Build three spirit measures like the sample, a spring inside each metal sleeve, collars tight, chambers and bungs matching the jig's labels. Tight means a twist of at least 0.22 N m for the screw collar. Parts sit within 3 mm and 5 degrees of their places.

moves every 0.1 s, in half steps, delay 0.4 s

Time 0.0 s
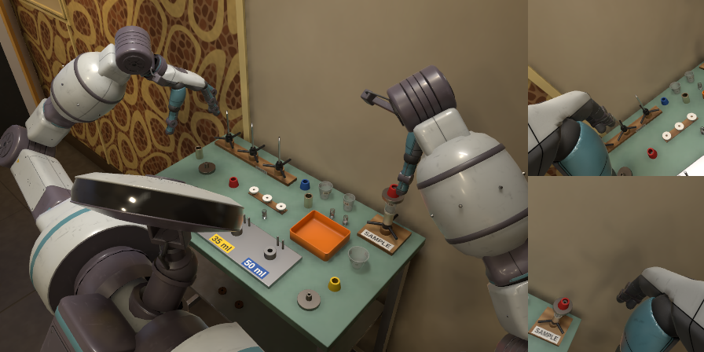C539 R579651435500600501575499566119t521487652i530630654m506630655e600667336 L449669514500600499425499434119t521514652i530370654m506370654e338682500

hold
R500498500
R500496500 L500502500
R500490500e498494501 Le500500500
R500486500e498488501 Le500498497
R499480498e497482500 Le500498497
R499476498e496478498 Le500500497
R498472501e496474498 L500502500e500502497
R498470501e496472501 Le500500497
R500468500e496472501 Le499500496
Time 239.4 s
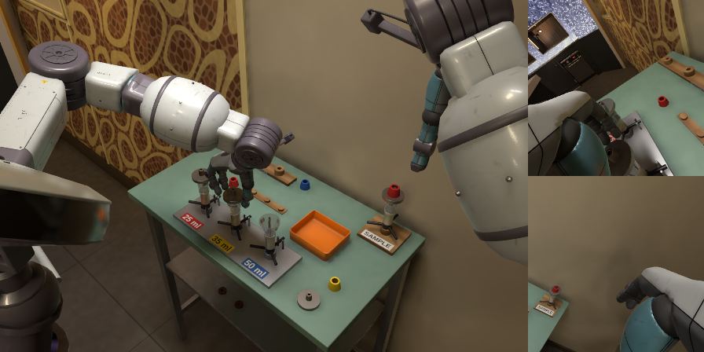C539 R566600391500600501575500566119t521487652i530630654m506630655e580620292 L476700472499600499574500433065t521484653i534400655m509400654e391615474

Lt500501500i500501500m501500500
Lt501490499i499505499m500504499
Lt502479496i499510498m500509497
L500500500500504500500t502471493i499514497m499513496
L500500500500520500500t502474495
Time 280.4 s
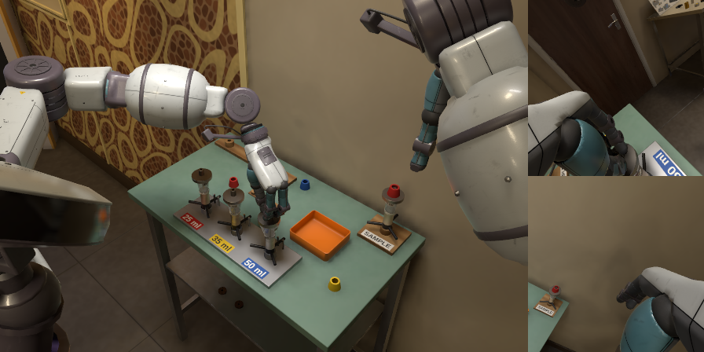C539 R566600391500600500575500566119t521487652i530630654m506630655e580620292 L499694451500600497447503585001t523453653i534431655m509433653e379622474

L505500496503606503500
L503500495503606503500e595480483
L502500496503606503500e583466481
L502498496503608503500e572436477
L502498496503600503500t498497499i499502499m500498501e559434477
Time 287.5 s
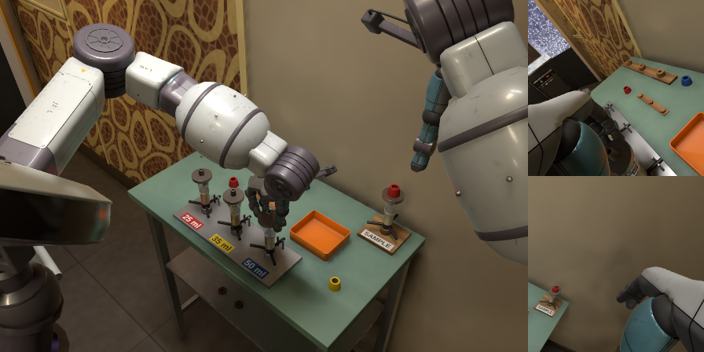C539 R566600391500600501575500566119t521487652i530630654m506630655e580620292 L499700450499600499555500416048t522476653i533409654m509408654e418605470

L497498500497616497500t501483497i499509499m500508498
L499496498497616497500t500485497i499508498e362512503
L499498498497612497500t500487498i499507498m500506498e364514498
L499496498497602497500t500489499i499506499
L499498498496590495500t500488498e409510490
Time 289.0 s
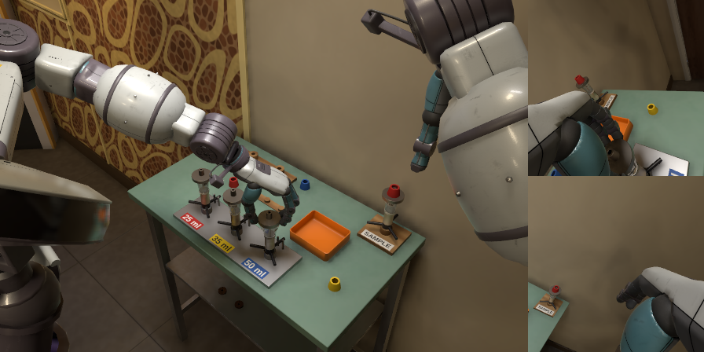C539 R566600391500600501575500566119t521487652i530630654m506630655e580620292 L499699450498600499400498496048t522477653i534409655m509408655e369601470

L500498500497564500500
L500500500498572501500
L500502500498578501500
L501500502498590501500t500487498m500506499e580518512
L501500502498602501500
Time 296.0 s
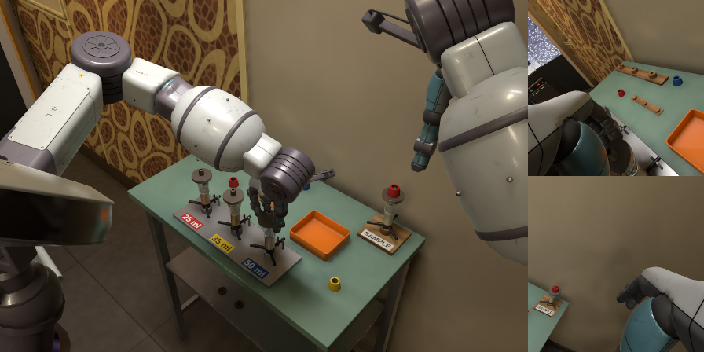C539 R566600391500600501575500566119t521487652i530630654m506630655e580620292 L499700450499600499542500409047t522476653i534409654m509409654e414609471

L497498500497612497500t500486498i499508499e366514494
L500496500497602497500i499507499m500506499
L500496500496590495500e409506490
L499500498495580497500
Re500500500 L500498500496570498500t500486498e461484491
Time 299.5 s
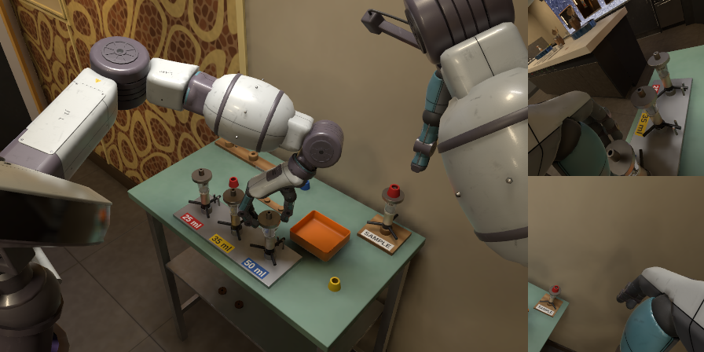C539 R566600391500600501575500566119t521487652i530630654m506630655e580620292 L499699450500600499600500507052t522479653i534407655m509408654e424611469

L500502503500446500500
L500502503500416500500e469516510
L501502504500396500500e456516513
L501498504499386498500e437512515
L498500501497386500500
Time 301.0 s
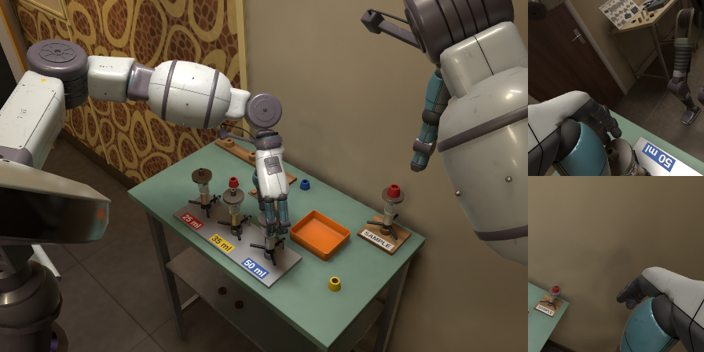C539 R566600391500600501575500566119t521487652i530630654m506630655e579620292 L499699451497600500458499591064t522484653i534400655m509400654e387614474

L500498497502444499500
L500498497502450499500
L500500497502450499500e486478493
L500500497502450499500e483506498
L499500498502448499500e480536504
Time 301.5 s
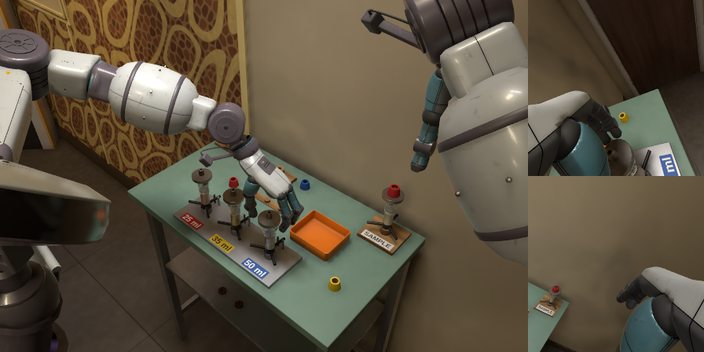C539 R566600391500600501575500566119t521487652i530630654m506630655e580620292 L499700450497600498408498540064t522484653i534400655m509400654e372606471

L498498501502446499500e484546506
L498498501502444499500e489554509
Re500498500 L500502500503438500500e500564510
L501500502503426500500
L501500502503414500500
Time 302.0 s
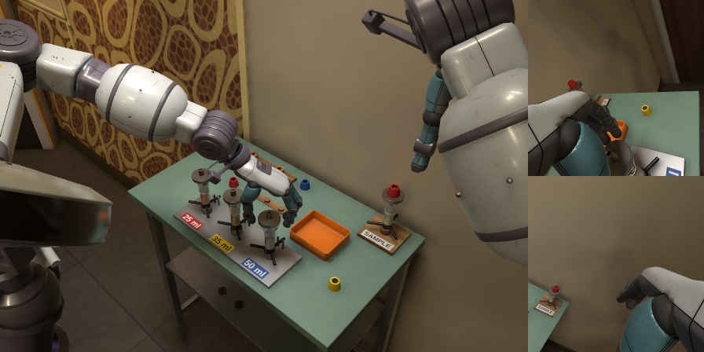C539 R566600391500600501575500566119t521487652i530630654m506630655e580620292 L499700450498600498400498501064t522484653i534400655m509400654e369603470

L503498500503404500500
L502500499504396502500
L502502499505390503500e630494509
L500502497504386505500e643482501
L500502497502386506500e644482492
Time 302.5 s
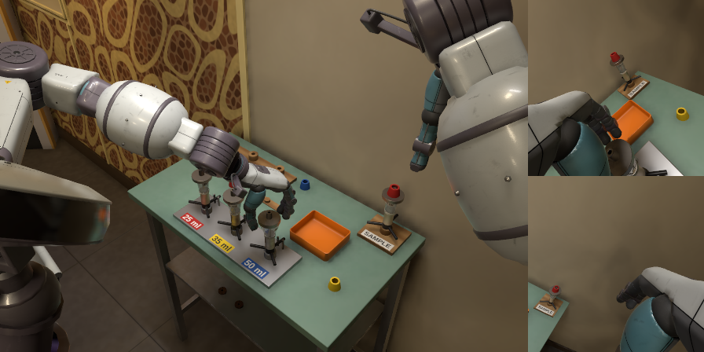C539 R566600391500600500575500566119t521487652i530630654m506630655e580620292 L499699450499600497420497440064t522484653i534400655m509400654e372614472

L500502497502388506500e630494488
L500504497502404506500e609490485
L500500500502424506500e583482484
L499498498502456506500
L499496498501482504500
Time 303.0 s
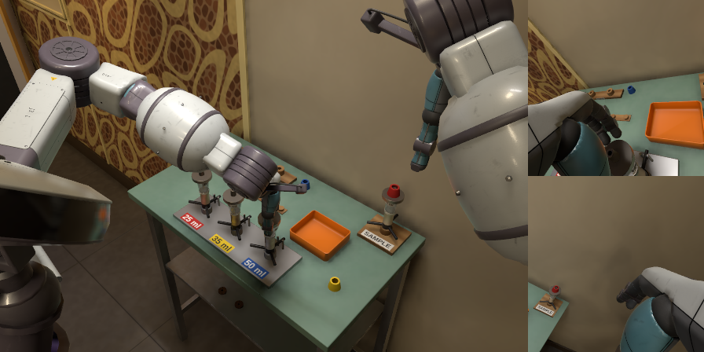C539 R566600391500600500575500566119t521487652i530630654m506630655e580620292 L499699451501600497502497400064t522484653i534400655m509400654e400612474

hold
Lt500497500i500501500m500501500
Lt500494500i500505500m500505500
Lt500491500i500508500m500508500
Lt500489500i500510500m500510500
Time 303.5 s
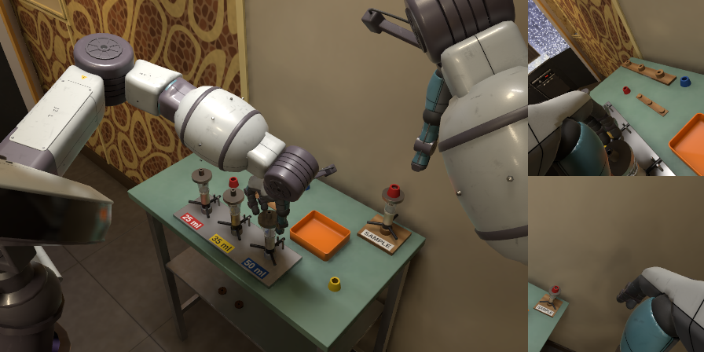C539 R566600391500600500575500566119t521487652i530630654m506630655e580620292 L499700450500600500555500416064t522484653i534400655m509400654e416610471

Lt500499500i500501500m500503500
Lt500491498i499504499m500503499
Lt501480496i499509498m500507497
Lt502471493i499514497m500512496
L500500500i499514497
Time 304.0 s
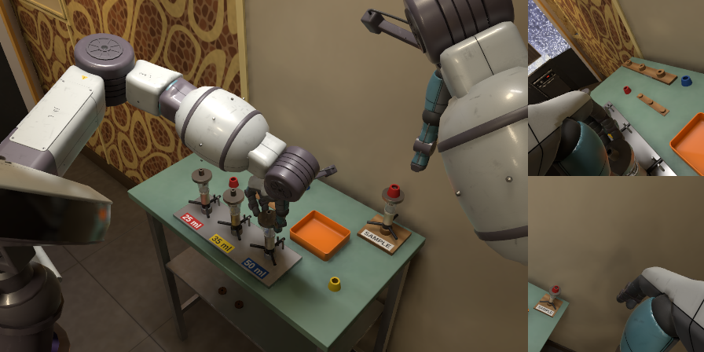C539 R566600391500600501575500566119t521487652i530630654m506630655e580620292 L499700450499600499555500416050t522477654i534407655m509407655e416610471

Lt503472493i498517497m499514496
hold
hold
Lt503471493
hold
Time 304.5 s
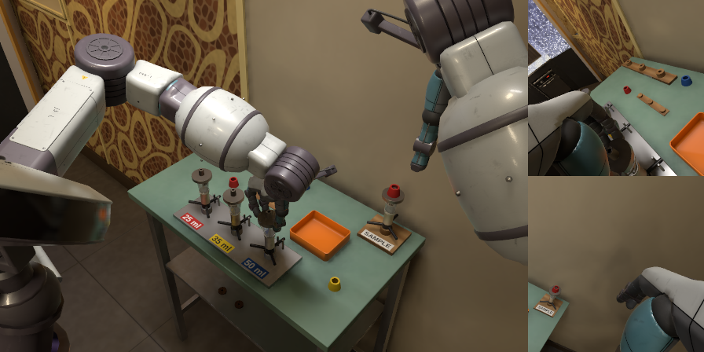C539 R566600391500600500575500566119t521487652i530630654m506630655e580620292 L499700450499600499555500416047t521475653i534407654m509408654e416610471

L500500500500506500500
L500500500500524500500
L500500500500550500500e463482505
L498500501497582500500
L500498500497602500500e401486512
L497498500499610498500e380496511
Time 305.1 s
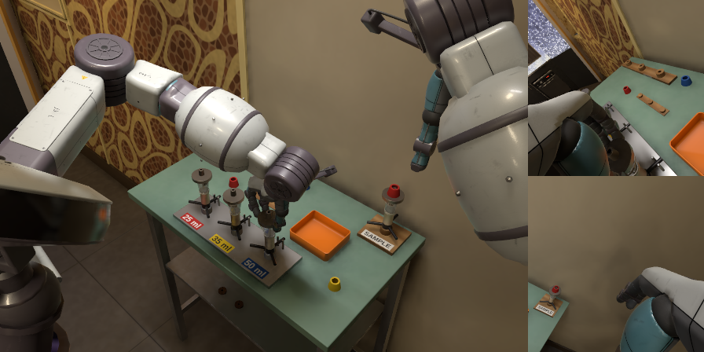C539 R566600391500600501575500566119t521487652i530630654m506630655e580620292 L499700450499600499554500416047t521475653i533408655m508409654e416610471

L499498498499608496500e375500505
L499498498497600497500
L499498498497592497500e385508496
L499498498497584497500
L500498500497578497500
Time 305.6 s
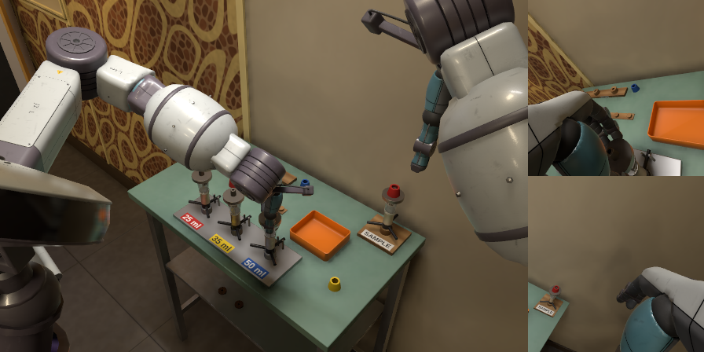C539 R566600391500600501575500566119t521487652i530630654m506630655e580620292 L499700450498600499488499401047t522475653i533408655m508409654e399607473

L497500500496576498500e428510492
L498498501496574498500
L498498501496572498500e462494492
L500498500496568498500
L500498500497562500500
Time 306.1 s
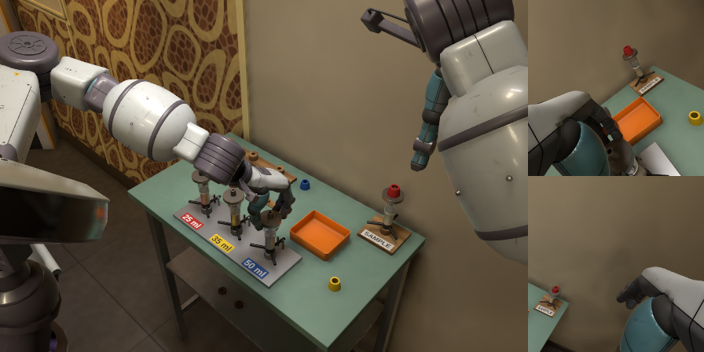C539 R566600391500600501575500566119t521487652i530630654m506630655e579620292 L499700450498600500421498439047t522475653i533408655m508409654e375609472

L500500500496558501500t501471493i499516497m500512497e497512503
L500498503496558501500e498532504
L500500503497560500500e504556507
L500498503497564500500e508564509
L498500501498568501500
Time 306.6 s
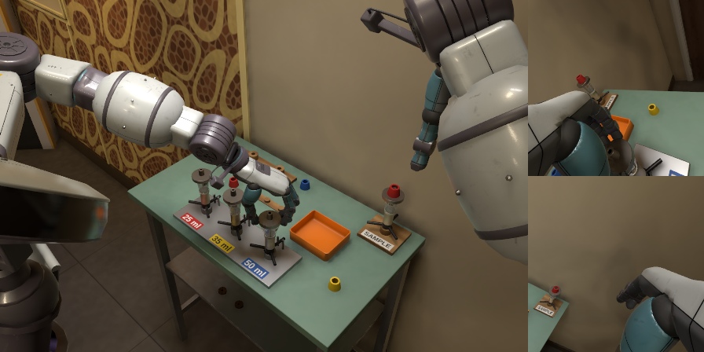C539 R566600391500600501575500566119t521487652i530630654m506630655e579620292 L499700450498600499400498495047t522475653i533408655m508409654e367608471

L500498503498572501500
L501498502498574501500
L501498502498574501500
L501498502498574501500e570510510
L500500500500574503500
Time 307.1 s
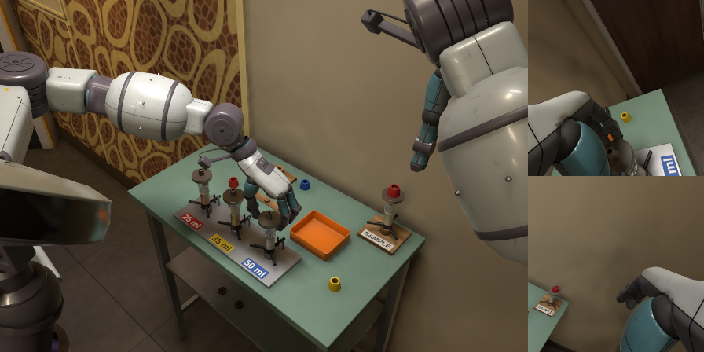C539 R566600391500600500575500566119t521487652i530630654m506630655e580620292 L499699450499600499412499547047t521475653i534408655m509409654e368620472

L500498500500576503500
L503498500500576503500e585502502
L503498500500576503500
L502498499501576502500e581494498
L500500497503574503500
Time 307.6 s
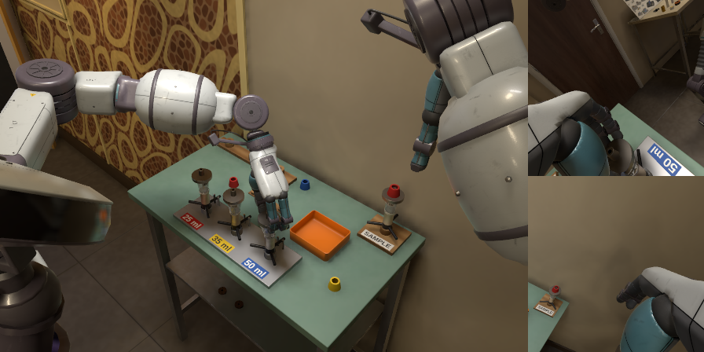C539 R566600391500600500575500566119t521487652i530630654m506630655e580620292 L499700451500600499458501591046t521475653i534408655m509409654e382625475

L502498499503574503500e577482493
L502498499503574503500
L500498500501572502500e565480491
L500500497501566502500
L502498499503560503500
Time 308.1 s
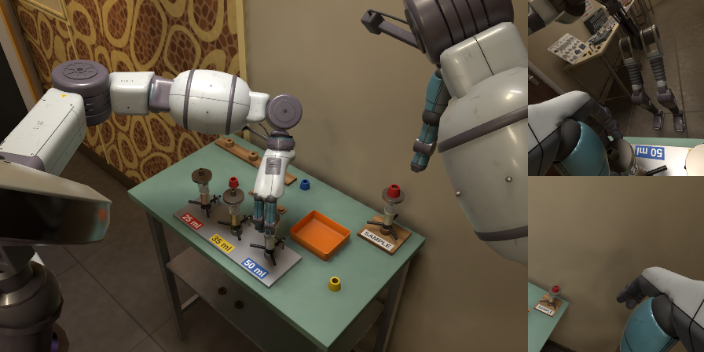C539 R566600391500600500575500566119t521487652i530630654m506630655e580620292 L499700451501600498516501599046t521475653i534408655m509409654e401625475

L499498498504554502500e538490492
L499498498503552500500t503471493
L499498498501548502500
L502498499501546502500e529474491
L502498499501544502500e528456490
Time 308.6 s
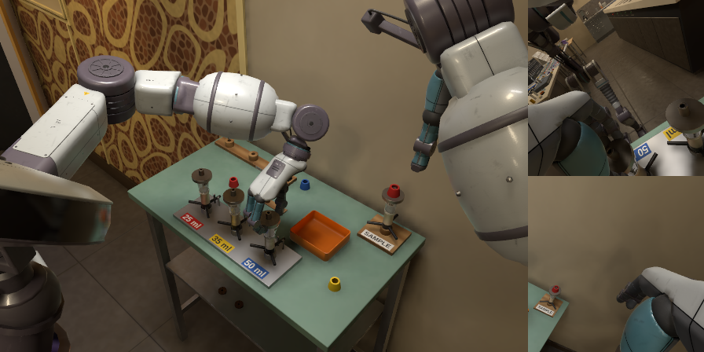C539 R566600391500600500575500566119t521487652i530630654m506630655e580620292 L499700451500600499573501569046t521475653i534408655m509409654e415623472

L502498499503544500500t503478496i498512498m500510498
L499498498501542502500t501493499i499504499m500503499e513480494
L499498498500538500500t499500500i500499500m500499500e511474494
L500498500500524500500t499500500
Lt499500500i500499500m500499500
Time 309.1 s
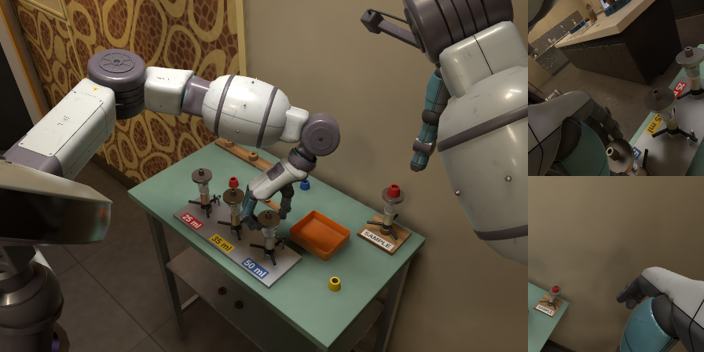C539 R566600391500600500575500566119t521487652i530630654m506630655e580620292 L499700451500600499594500533046t521475653i534408655m509409654e421617471

L500498500503502500500t499500500m500499500
Lt499502500i500497500m500497500
L500500500500500500500t500507500i500493500m500493500
Lt500508499i500493500m500493500
L500500500500486500500t500505500i500497500m500496500
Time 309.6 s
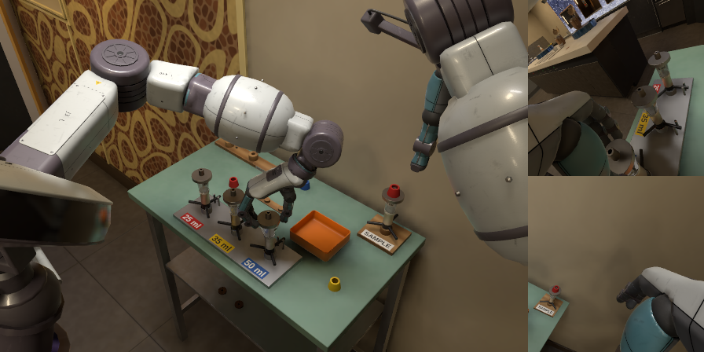C539 R566600391500600500575500566119t521487652i530630654m506630655e580620292 L499700450500600499600500508051t521477653i534406655m509407654e424613469

L500502500500462500500e494506502
L500502503500436500500
L500502503500414500500e469516510
L498502504500400500500e453514513
L500500503499394498500
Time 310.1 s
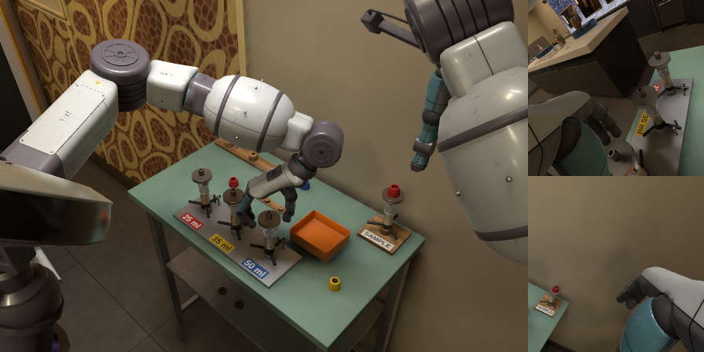C539 R566600391500600501575500566119t521487652i530630654m506630655e580620292 L499699450500600500599500510065t521485653i534399655m509400654e424613469

L500498503499394498500e422510515
L498500501497394500500e415506513
L498498501497394500500
L500498503497394497500e395502509
L497502500500396497500
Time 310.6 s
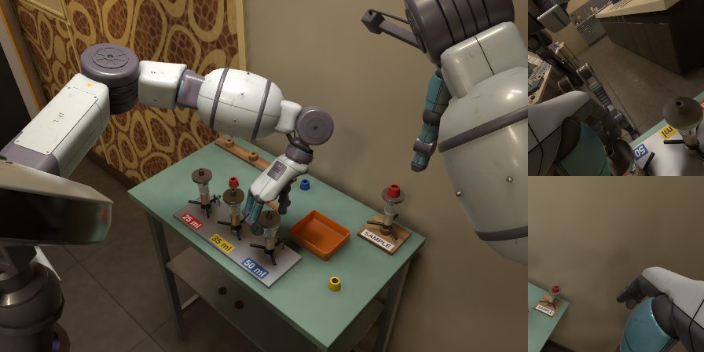C539 R566600391500600501575500566119t521487652i530630654m506630655e580620292 L499700451499600501567500574065t521485653i534400655m509400654e416616472

L498500501500396497500e388496499
L499498498500398497500e394490494
L499498498499400496500e403478489
L499498496499410496500
L499496498499424496500
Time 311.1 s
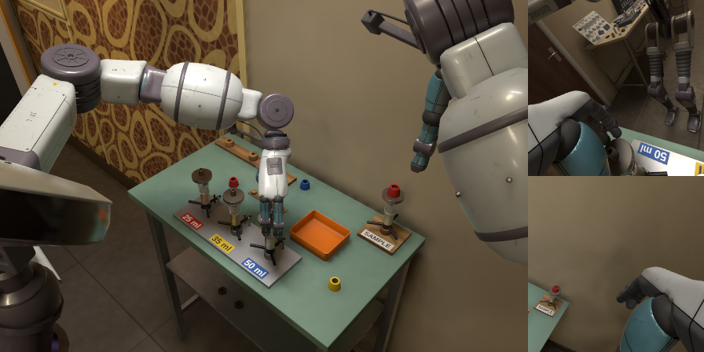C539 R566600391500600500575500566119t521487652i530630654m506630655e580620292 L499700451497600501482499598065t521485654i534400655m509400654e393617474

L499500498500446497500
L499500498500472497500
L502500499
hold
hold
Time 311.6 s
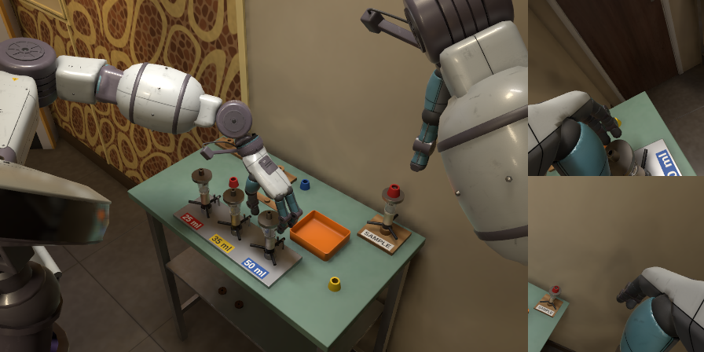C539 R566600391500600501575500566119t521487652i530630654m506630655e580620292 L499700450497600499416498555065t521485654i534400655m509400654e373612472

L499502498
L499502498500500497500t501497500i500502500m500502500
Lt501493500i500505500m500505500
Lt500490500i500508500m500508500
Lt500489500i500510500m501510500
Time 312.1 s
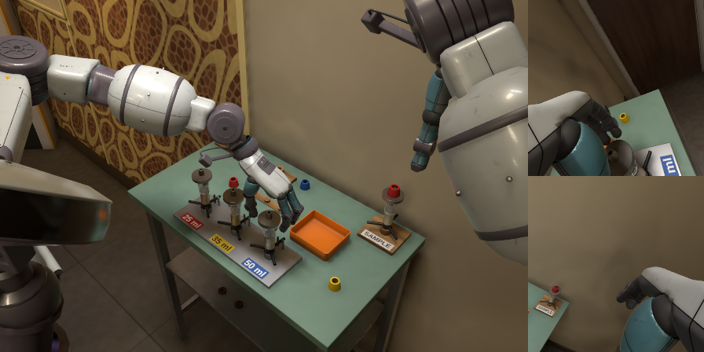C539 R566600391500600500575500566119t521487652i530630654m506630655e580620292 L499700450498600499410499544065t521485654i534400655m509400654e371611472

Lt500501500i499500500m501500500
Lt501494499i499501500m500501499
Lt501482496i499506498m499506497
Lt502472493i499513497m499512496
hold
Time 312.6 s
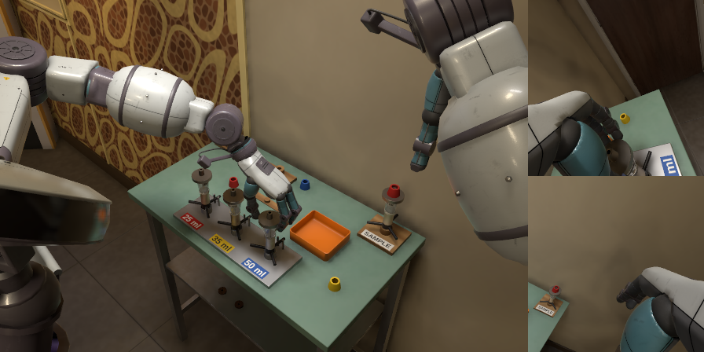C539 R566600391500600501575500566119t521487652i530630654m506630655e580620292 L499700450499600499410500544050t521477654i534407655m509408655e370611472

Lt502473493i499516497m500515496
hold
hold
L500498500500518500500
L498498501500538500500
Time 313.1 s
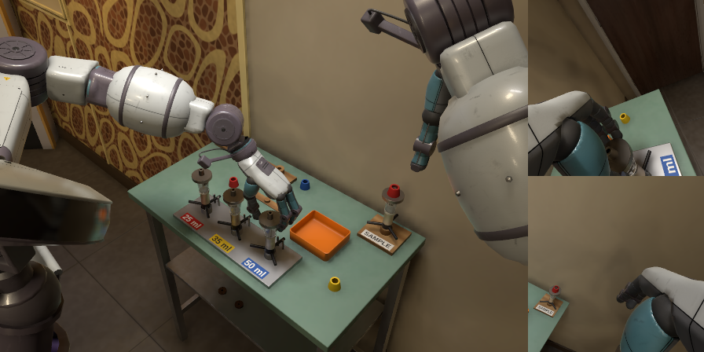C539 R566600391500600500575500566119t521487652i530630654m506630655e580620292 L499700450499600499410500544047t522474653i534407654m508407654e370611472

L500500500500548500500
L501500502500546500500
L501498502500544500500
L501498502500546500500e536510506
L500498500500548500500
L500498500500550500500e548500505
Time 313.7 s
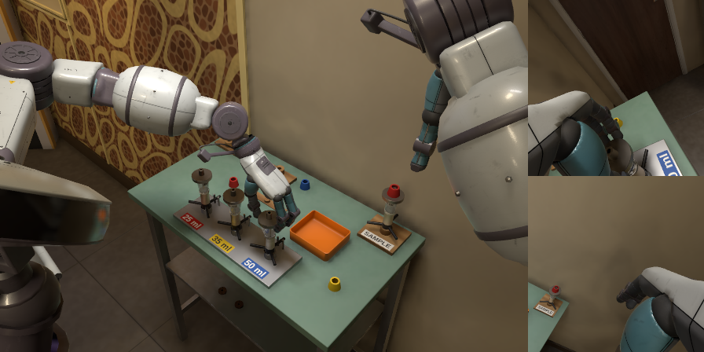C539 R566600391500600501575500566119t521487652i530630654m506630655e580620292 L499700450499600499421500561046t522474653i534408654m509408654e373615473

L501498502500552500500
L503498500501556502500
L502500499501560502500
L502500499501562502500e568500501
L502500499501564502500t499472493m500513497
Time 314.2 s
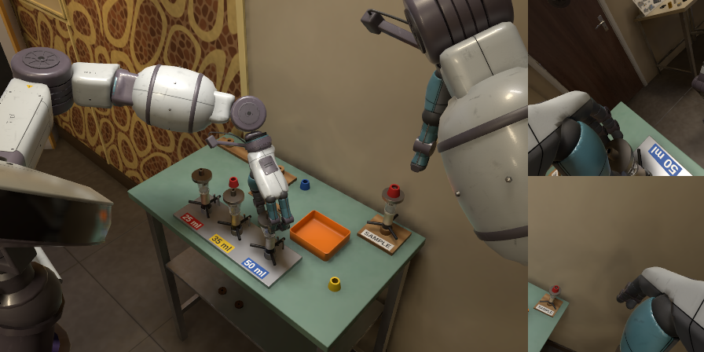C539 R566600391500600500575500566119t521487652i530630654m506630655e580620292 L499700451500600499452501588046t523474653i534408654m509408654e382618474

L502498499503564503500
L502500499503564503500e566496495
L502500499501564502500
L502498499501564502500e560490492
L500500497503564503500t496472492
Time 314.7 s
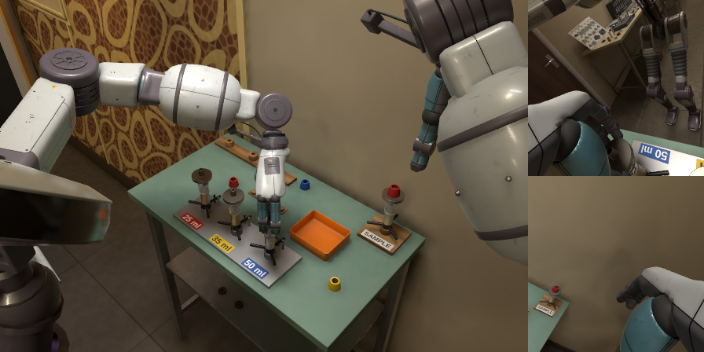C539 R566600391500600500575500566119t521487652i530630654m506630655e580620292 L499700451501600499501501600046t524474653i534408654m509408654e396619474

L500498497504564502500e552490491
L500500497503562500500
L500498500503548500500e538488492
L500498500503534503500t494473493
L500498500503526503500
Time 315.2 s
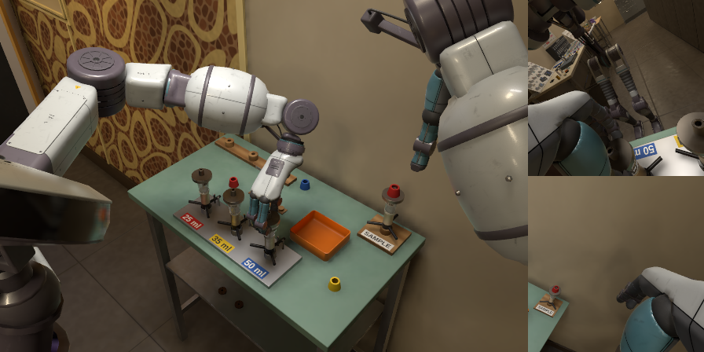C539 R566600391500600500575500566119t521487652i530630654m506630655e580620292 L499700451501600499553501585046t526475653i534408654m508409654e411618473

L499498498503524500500t492473493
L499498498502524499500
L500500500500496500500
hold
hold
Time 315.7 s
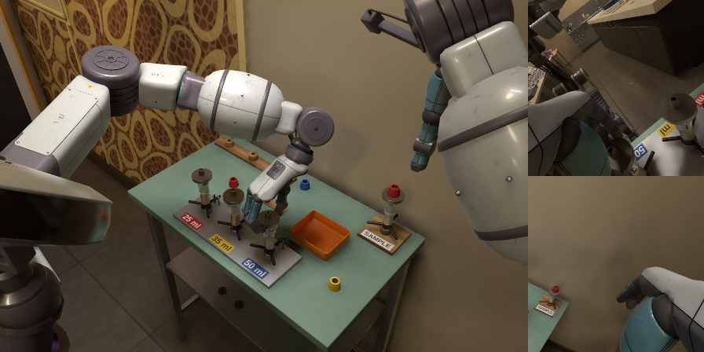C539 R566600391500600500575500566119t521487652i530630654m506630655e580620292 L499700450500600499580501561046t526474653i534407654m508409654e418617471

hold
hold
Lt495481496i499511499m501509498
Lt498494499i500503499m500503499
Lt500501500i500499500m500499500
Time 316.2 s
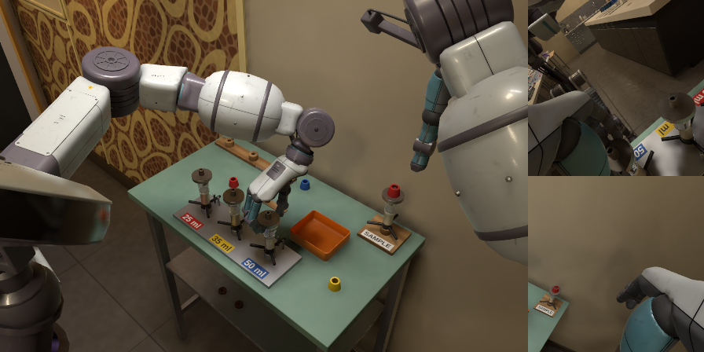C539 R566600391500600501575500566119t521487652i530630654m506630655e580620292 L499700450500600499580500560046t524474653i534408654m508409654e418618471

hold
Lt499500500i500499500m500499500
Lt499500500m500499500
Lt499503500i500497500m500496500
Lt498508500i499493500m501492500
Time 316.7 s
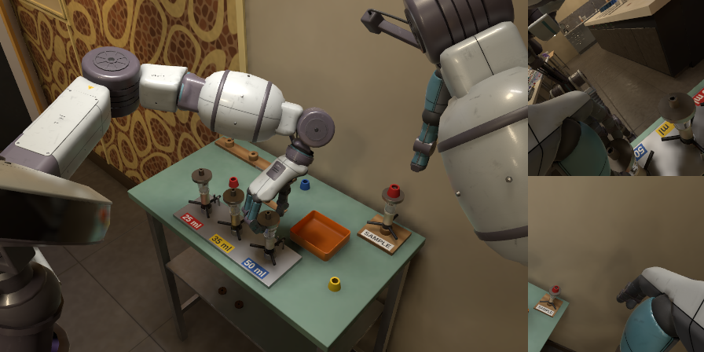C539 R566600391500600501575500566119t521487652i530630654m506630655e580620292 L499700450500600499580500560048t524476653i535407654m508408654e418618471

Lt498509500i499493500m501492500
Lt498505500i499496500m501496500
Li499500500
Li500501500
hold
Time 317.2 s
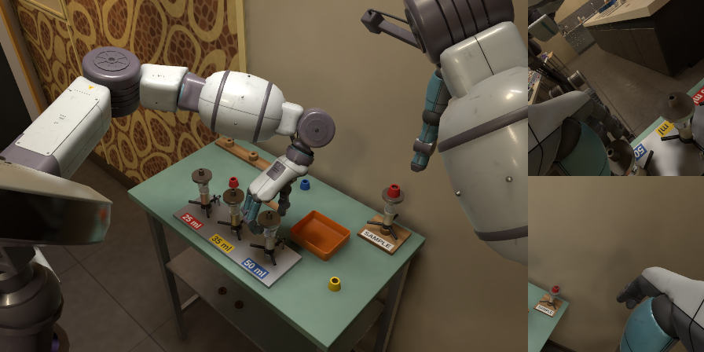C539 R566600391500600501575500566119t521487652i530630654m506630655e580620292 L499700450500600499581500559060t523481653i534401654m508402654e418618471

hold
L501474502e499484498
L502448506500496500500e496472498
L508434519500482500500e489470499
L510446534498470501500e487482500
L516462544498462501500e490492500
L517478548500462500500e493496501
L518494547500462500500e496502501
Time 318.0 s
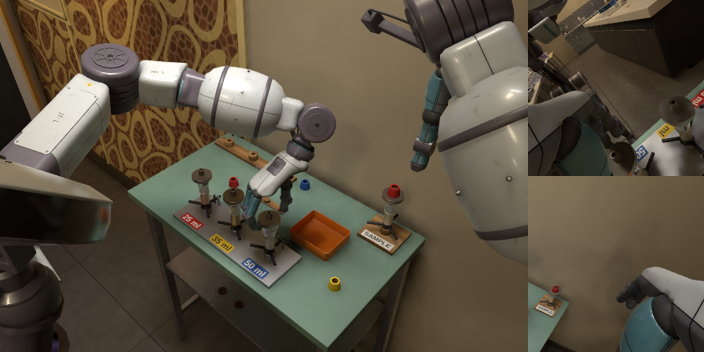C539 R566600391500600501575500566119t521487652i530630654m506630655e580620292 L500695451500600499580500560065t522485653i534399654m509399654e418615471

L517498546500462500500
L517502546500460500500
L515504547500460500500t500498500i500502500m500502500
L517506546500462500500i500501500m500501500
L516510544502462499500t500491499i500504500m500504499e494508502
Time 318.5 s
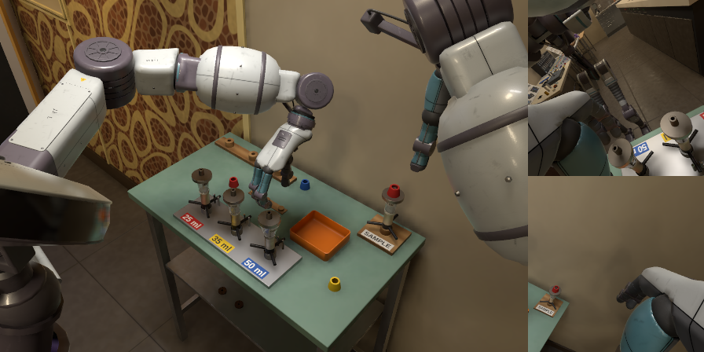C539 R566600391500600500575500566119t521487652i530630654m506630655e580620292 L503686461500600499559501581065t522485653i534399654m509399654e416612471

L517512546502462499500t500498500i500503500m500502500e496504501
L517512546502462499500t500496500i500505500m500505500e496504501
L517514546502462499500t500498500i500504500e497512503
L516516544502460499500t500495500i500502500m500502500e493514504
L517516546502460499500t499500500e494510502
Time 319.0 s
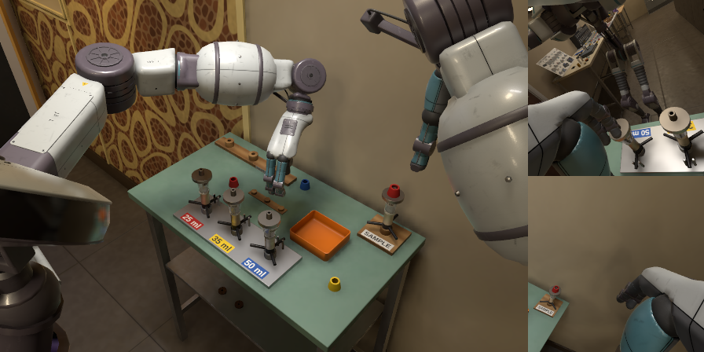C539 R566600391500600501575500566119t521487652i530630654m506630655e580620292 L508688472499600499528502596061t522482653i534401654m509401654e416615472

L517516546502462499500t500498500i500503500m500503500
L517520546499462498500t500496500i500505500m500504500
L517520546499462498500t500496500m500504500
L517522546502462499500t500496500i500505500m500504500
L519522544503462500500i500501500m500501500e497506500
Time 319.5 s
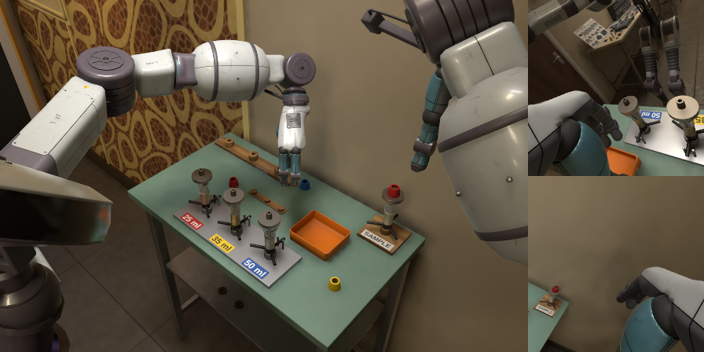C539 R566600391500600501575500566119t521487652i530630654m506630655e580620292 L512691484499600499494501600051t522477653i534406654m509406654e415618472

L516524544502462499500t501489498i500505499m500505499e496506501
L519522544502462499500t500499500i500501500m500502500
L517526546502460499500t500495500i500503500m500503500
L519526544502460499500t499504501i500499501m500499501
L517528546502462499500
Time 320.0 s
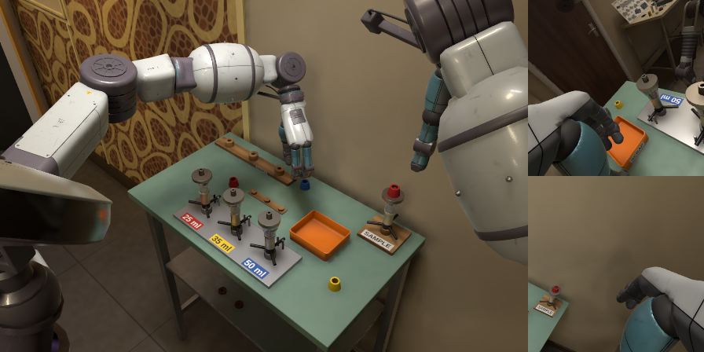C539 R566600391500600501575500566119t521487652i530630654m506630655e580620292 L517696495499600499461501592041t522473653i534412654m509411654e415622472

L517530546502462499500e500510500
L519530544503462497500e501508502
L519532544503460497500e498510501
L519536544503462500500
L516542544503462500500
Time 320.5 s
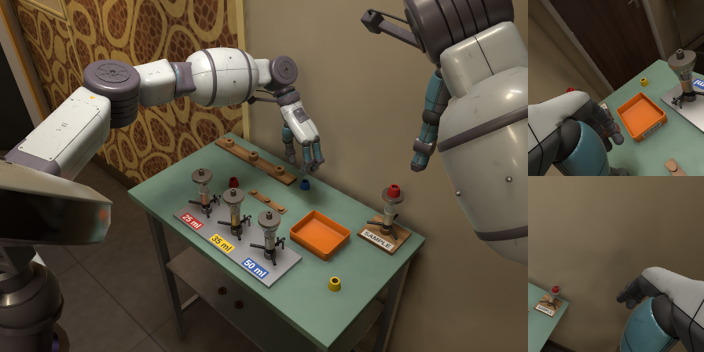C539 R566600391500600501575500566119t521487652i530630654m506630655e580620292 L521703507499600498432500574036t522470653i534414655m509413654e416626472

L516542538502466499500
L514540533502472499500e500530497
L509536521502482499500
L505532512503490500500
L504518505
